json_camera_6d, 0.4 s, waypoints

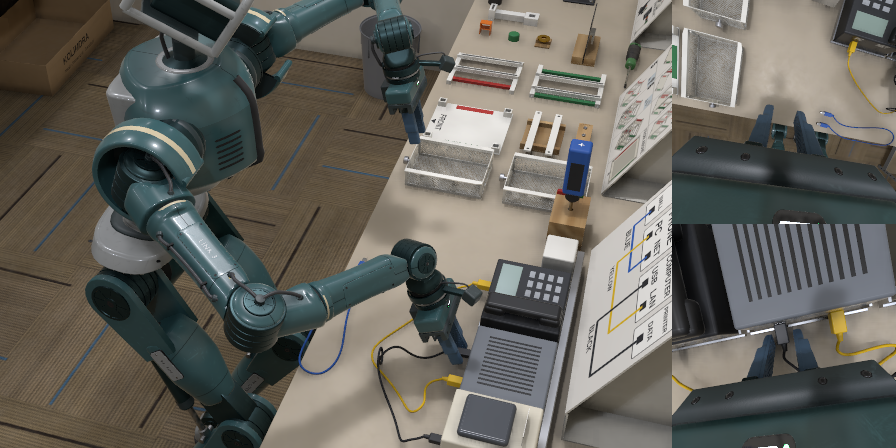R 214 222 1730, 41 78 47, -31 60 -74, 27. L 156 -177 1908, 24 80 54, -31 60 -74, 30. Base. Camera 1293, 0 -78 -63
{"right": {"position": [0.214, 0.222, 1.730], "rotation": [0.859, -0.159, -0.487, -0.308, 0.600, -0.738], "gripper": 0.027}, "left": {"position": [0.156, -0.177, 1.908], "rotation": [0.919, -0.013, -0.394, -0.310, 0.595, -0.742], "gripper": 0.030}, "base": [0.000, 0.000, 0.000]}

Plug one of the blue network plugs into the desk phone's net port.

{"right": {"position": [0.191, 0.183, 1.709], "rotation": [0.862, -0.156, -0.483, -0.291, 0.627, -0.723], "gripper": 0.027}, "left": {"position": [0.142, -0.142, 1.900], "rotation": [0.978, -0.178, -0.112, 0.023, 0.619, -0.785], "gripper": 0.030}, "base": [0.000, 0.000, 0.000]}
